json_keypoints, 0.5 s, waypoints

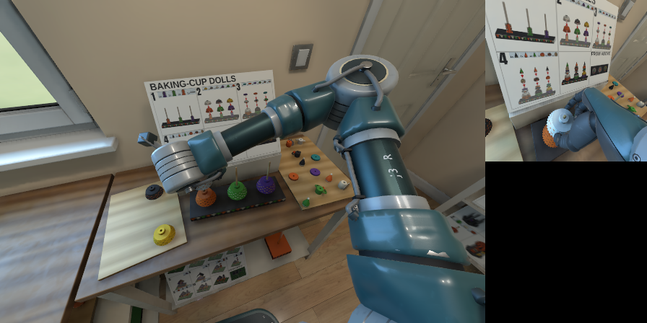R 477 17 909, 24 24 -94, 71 -70 0, 33, tips 15 14 124, 15 79 126, 6 44 66, -10 41 59, -22 40 54. Base. Head -14 43. Camera 133 -23 1281, 71 -18 -69, -25 -97 0
{"arm": {"points": [448.4, -12.2, 1021.5, 457.9, 35.4, 908.6, 495.6, -1.5, 908.5], "thumb": [15.0, 13.6, 124.4], "index": [15.1, 79.1, 125.6], "middle": [6.5, 43.7, 66.5], "ring": [-10.0, 40.8, 59.2], "little": [-21.6, 40.4, 53.8]}, "base": [0.0, 0.0, 0.000], "head": [-0.251, 0.752]}

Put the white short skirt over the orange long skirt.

{"arm": {"points": [449.0, -12.1, 993.3, 463.7, 30.3, 880.4, 490.9, 3.7, 880.3], "thumb": [15.2, 19.6, 123.3], "index": [15.0, 73.8, 124.7], "middle": [6.4, 43.7, 67.1], "ring": [-10.4, 40.2, 59.4], "little": [-21.2, 40.4, 53.7]}}
